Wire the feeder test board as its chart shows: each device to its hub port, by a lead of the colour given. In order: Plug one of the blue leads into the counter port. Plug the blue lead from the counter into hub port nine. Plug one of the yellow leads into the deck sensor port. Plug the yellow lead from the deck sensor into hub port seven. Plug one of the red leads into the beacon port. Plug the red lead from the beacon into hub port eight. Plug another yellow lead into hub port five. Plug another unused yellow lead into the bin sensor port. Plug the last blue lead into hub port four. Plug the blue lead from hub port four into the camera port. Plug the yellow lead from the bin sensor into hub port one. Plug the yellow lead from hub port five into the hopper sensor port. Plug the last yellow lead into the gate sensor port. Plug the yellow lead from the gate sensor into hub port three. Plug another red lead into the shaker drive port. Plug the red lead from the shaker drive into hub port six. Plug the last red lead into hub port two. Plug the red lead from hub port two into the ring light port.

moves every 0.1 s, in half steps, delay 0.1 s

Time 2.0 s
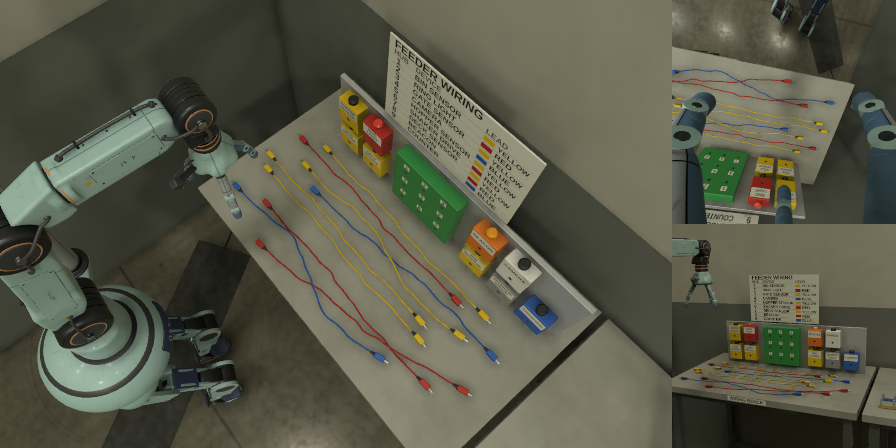C566 R430728374500600500465500594142t500418647i571541647m429541647e361676323

hold
B501499502
B503495506
B506490512
B509485518
B511481524
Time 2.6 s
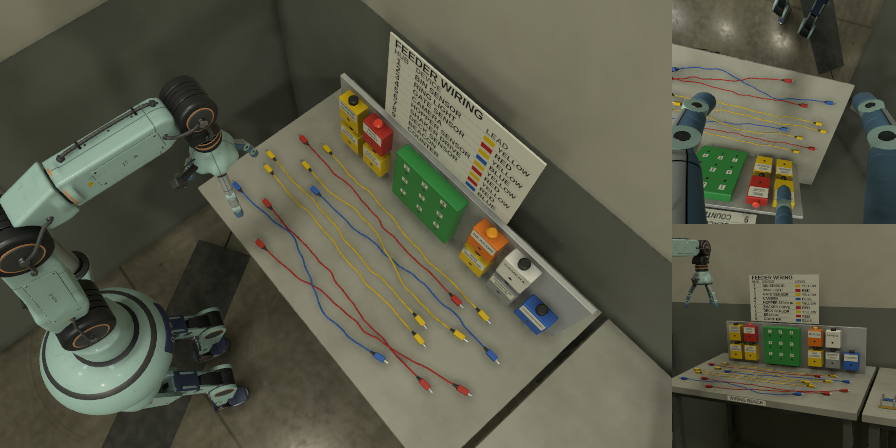C566 R431728374500600500463500593142t500418647i571541647m429541647e362676322

B514477530
B517474534
B519470538
B520468541
B522466544
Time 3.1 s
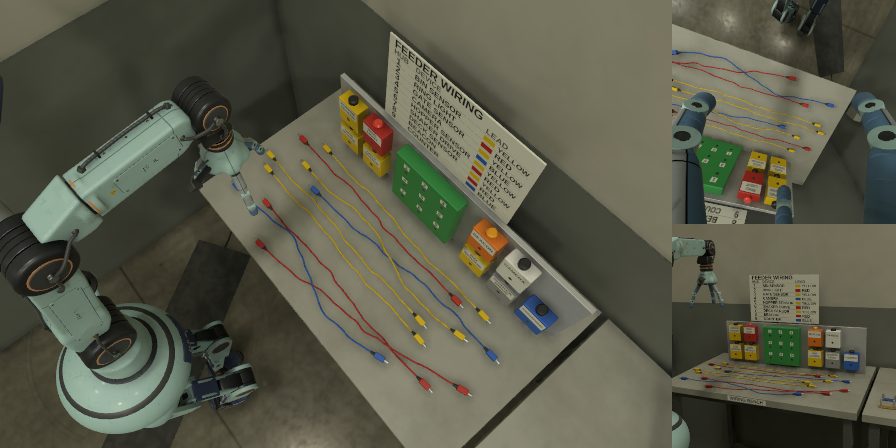C566 R437728374500600500452500588142t500418647i571541647m429541647e374676315

B524464547
B524464547
B523464546
B523464547
B522465546
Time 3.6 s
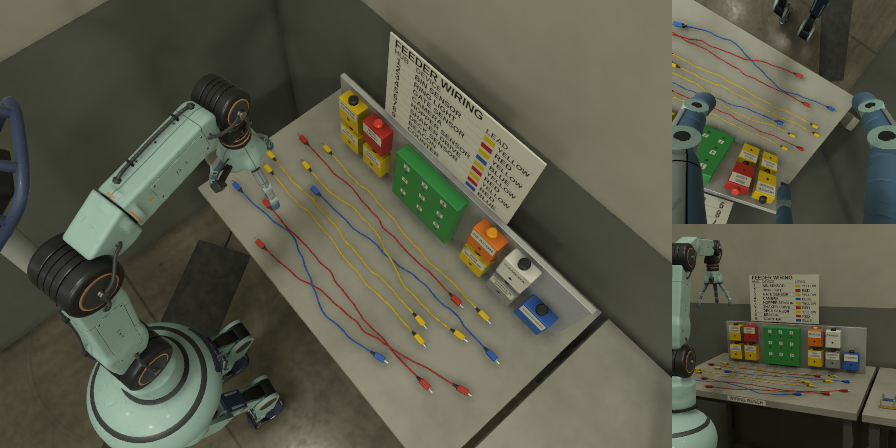C566 R445728376500600500437500578142t500418647i571541647m429541647e392676306

B521467542
B520470539
B518473536
B515475532
B513479527
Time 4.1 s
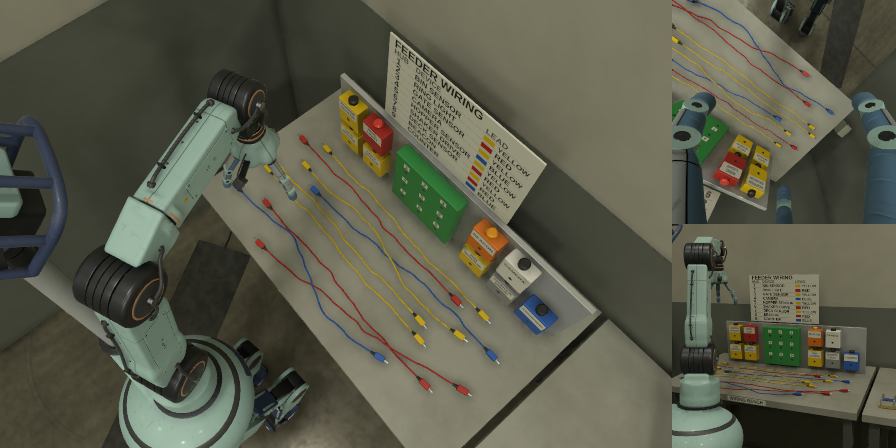C566 R451728379500600500426500568142t500418647i571541647m429541647e410676302

B510483522
B507488516
B504493509
hold
hold
